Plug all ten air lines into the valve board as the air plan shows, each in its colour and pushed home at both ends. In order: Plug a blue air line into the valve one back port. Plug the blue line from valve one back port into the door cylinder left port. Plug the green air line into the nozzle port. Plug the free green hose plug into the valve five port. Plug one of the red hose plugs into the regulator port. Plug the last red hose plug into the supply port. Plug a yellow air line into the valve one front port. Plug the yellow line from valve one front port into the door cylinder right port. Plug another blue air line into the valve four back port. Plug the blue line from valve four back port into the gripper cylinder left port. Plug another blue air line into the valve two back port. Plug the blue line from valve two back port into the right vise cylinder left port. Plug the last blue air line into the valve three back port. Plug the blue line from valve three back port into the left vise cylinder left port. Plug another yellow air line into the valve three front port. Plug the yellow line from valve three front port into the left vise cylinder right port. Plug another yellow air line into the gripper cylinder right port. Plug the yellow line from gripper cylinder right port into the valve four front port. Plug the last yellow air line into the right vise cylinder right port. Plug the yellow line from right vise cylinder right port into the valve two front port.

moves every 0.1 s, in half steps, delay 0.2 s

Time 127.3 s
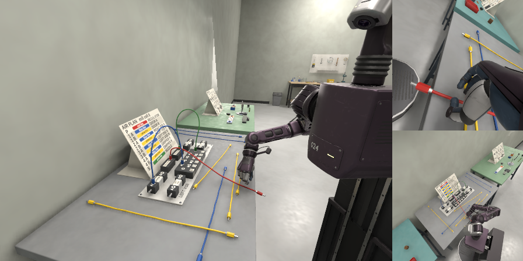C518 R566625444512599494446501416010t514524590i514556592m505537562r492533555l482533550e632562470

hold
hold
hold
hold
hold
hold
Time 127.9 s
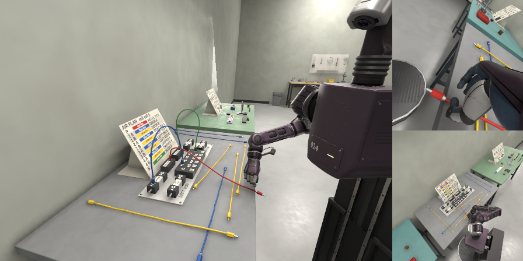C518 R570625441512599494455500411010t514524590i514556592m505537562r492533555l482533550e635560470

hold
R501510498
R503520497500502500500e506522483
R504534495e510536470
R504540493500502500500e507536471
R504538493500502500500
R503530497
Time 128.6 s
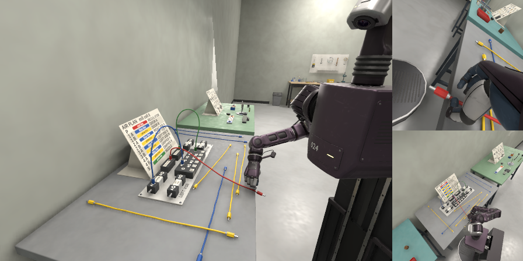C518 R571630441512599493454500411010t514524590i514556592m505537562r492533555l482533550e636563467

R501518498
R498510499
hold
Ri500500501
hold
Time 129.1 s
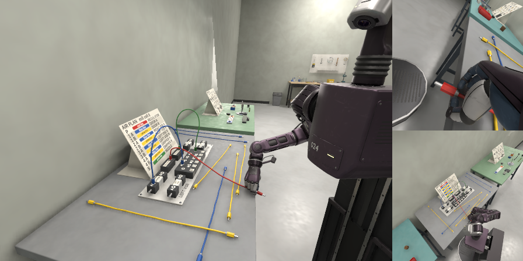C518 R572635440512599493453499412010t514524590i515555591m505537562r492533555l482533550e636567464

hold
Rt500504500i500496501
hold
Rt500504500i500496501
Ri500496501
Rt500502500i500496501
Rt500497500i500496501
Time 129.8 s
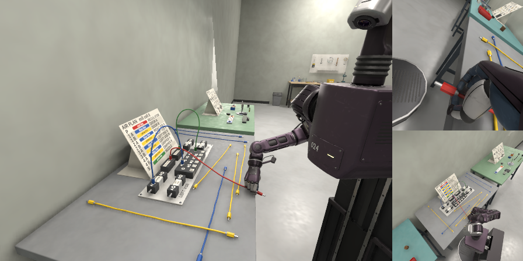C518 R572635440512599493453499412004t514528590i515551591m505537562r492533555l482533550e636567464

Ri500496501
Rt501503499i501498499l500500499
Rt501508497i501495497m500500497r500500498l500500498
Rt501512495i501493495l501500498
Rr500500497l501500498
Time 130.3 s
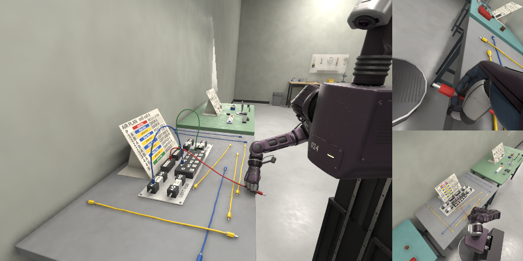C518 R571635440512599493453499412003t514527591i516547591m506537562r492533555l482533550e636567464

Rt501509496i501493497m500500497l501501498
Rt502510495r500500498
Rt502511494i502492496m500500497r500500498l500500498
Rt502512494m500500497r500500498l500500498
Rt502514492i502489494r500500498
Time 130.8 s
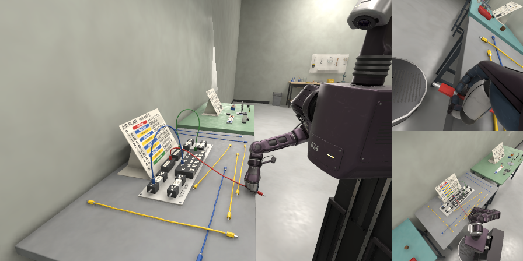C518 R572635440512599493453500412001t514528591i516546590m506537557r492533552l483534547e636567464

R499496497t503519488i501484489m500500498r500501498l500500498
R499490497t502514492i501488493m500500498r500501498
R494478500502500501500t502511495i501491496l500501498
R484466503503502505500t502511494i502491495m500501498r500501498
R463452511504504512500t502512494i502490495
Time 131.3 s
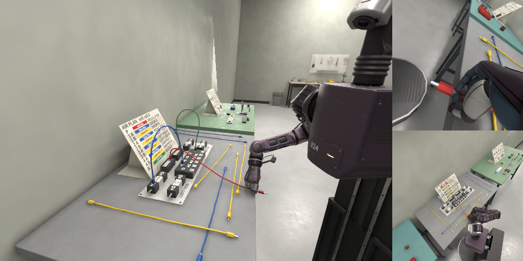C518 R572634441512599493453500412000t514530590i516545590m506537554r492534549l482534544e636567464

R441446519506506519500
R422442527508510526500r499501499
R410442531510512528500t502513493i502490494
R405442532511512531500
R405444532513510532500r500501500
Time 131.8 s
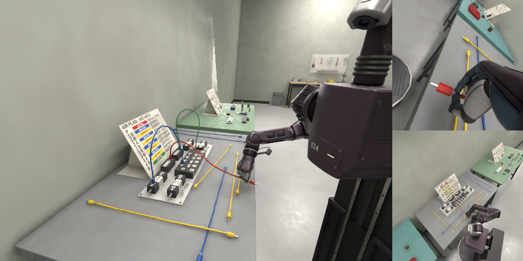C518 R559622445497600498448497414000t514530591i516545591m506538552r491535547l482535543e634565466

R405446532513510532500t503515491i503487492
R405450532513512532500t502514492i502488493
R405452534515512532500t503516490i503486491
R403456533519512532500t504519488i504484489
R403466531522512530500t504521486i504483487
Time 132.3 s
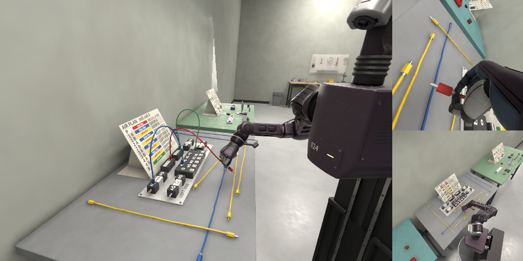C518 R535609454472596510442491419000t514530591i516545591m506538552r491536547l482535543e625568470

R406480530525512527500t505523484i505481485
R410494531530512525500t505525481i505479482
R409504533532512523500e441532489
R408510535532512523500
R404514536532514523500
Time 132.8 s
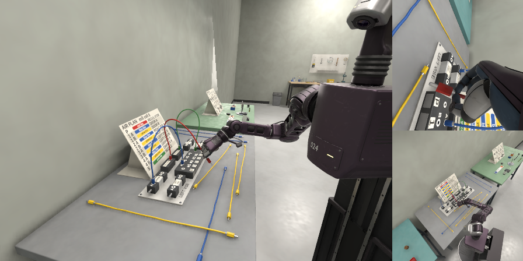C518 R512603463453583531436493423000t514531591i516544591m506538552r491536547l482535543e612572472

R407520533532512523500
R411524528530510523500
R432526515525508519500
R454522506517506512500
R477514499510502508500
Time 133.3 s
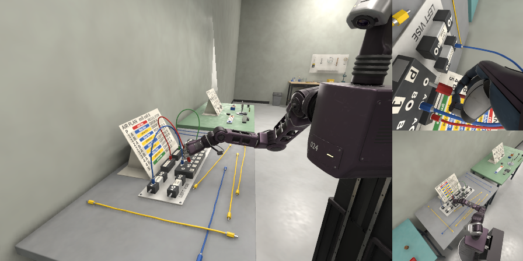C518 R489606473444562555430499429000t514531591i516545591m506538552r491536547l482535543e596581466

hold
R499502497t504521485i504481486l500501500
Rt503517489i503485490m500500499r500501499l500501499
Rt502513492i502488493
R499500497
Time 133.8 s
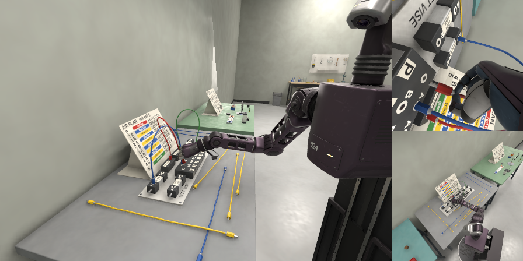C518 R484608473442556559429500430000t514531591i516544592m506538552r491536547l482535543e591585462

R495504496m500500501
R491508497r500499500l500500501
R487514496t502514492
R489514496
R495512496
